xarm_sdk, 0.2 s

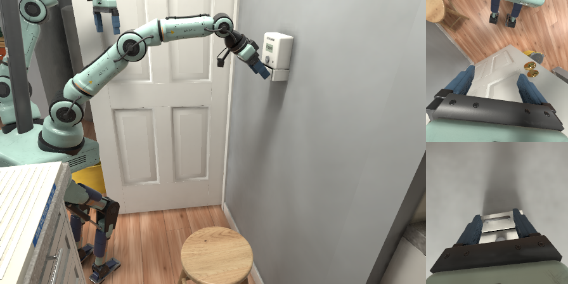R 366 -719 1121, 50 -50 -71, 71 71 0, 68. L 296 -21 1210, 0 0 -100, 0 100 0, 94. Camera -623 -1067 1368, 78 42 -47, 49 -87 3
right.set_servo_cartesian([366.0, -719.5, 1120.5, 179.8, 45.0, 135.0])
right.set_gripper_position(612)
left.set_servo_cartesian([296.4, -21.1, 1210.2, -180.0, 0.1, -180.0])
left.set_gripper_position(850)

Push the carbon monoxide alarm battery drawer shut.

right.set_servo_cartesian([369.7, -723.8, 1120.5, 179.8, 45.2, 135.1])
right.set_gripper_position(613)
left.set_servo_cartesian([296.6, -21.2, 1210.1, -180.0, 0.0, -180.0])
